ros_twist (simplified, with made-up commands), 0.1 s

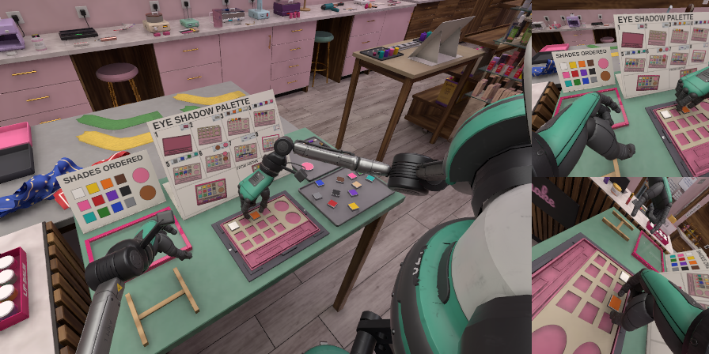R 483 -203 29, 0 0 -100, 40 91 0, 17, tips 14 24 125, 15 70 125, 6 43 70, -10 40 62, -21 41 56. L 539 31 107, -20 -53 -82, -94 35 0, 45, tips 15 -6 124, 15 -87 126, 6 -44 74, -10 -40 66, -22 -39 59. Base. Camera 171 262 658, 39 -65 -66, -85 -53 3

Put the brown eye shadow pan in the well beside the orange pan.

right_twist: {linear: {x: -0.002, y: -0.004, z: 0.011}, angular: {x: 0.00, y: 0.00, z: 0.00}}
right_gripper: {position: 0.017}
right_thumb: {thumb_x: 0.000, thumb_y: 0.000, thumb_z: 0.000}
right_index: {index_x: 0.000, index_y: 0.000, index_z: 0.000}
right_middle: {middle_x: 0.000, middle_y: 0.000, middle_z: 0.000}
right_ring: {ring_x: 0.000, ring_y: 0.000, ring_z: 0.000}
right_little: {little_x: -0.001, little_y: -0.001, little_z: 0.014}
left_twist: {linear: {x: 0.000, y: 0.000, z: 0.000}, angular: {x: 0.00, y: 0.00, z: 0.00}}
left_gripper: {position: 0.045}
left_thumb: {thumb_x: 0.000, thumb_y: 0.000, thumb_z: 0.000}
left_index: {index_x: 0.000, index_y: 0.000, index_z: 0.000}
left_middle: {middle_x: 0.000, middle_y: 0.000, middle_z: 0.000}
left_ring: {ring_x: 0.000, ring_y: 0.000, ring_z: 0.000}
left_little: {little_x: 0.000, little_y: 0.000, little_z: 0.000}
cmd_vel: {linear: {x: 0.000, y: 0.000}, angular: {z: 0.00}}
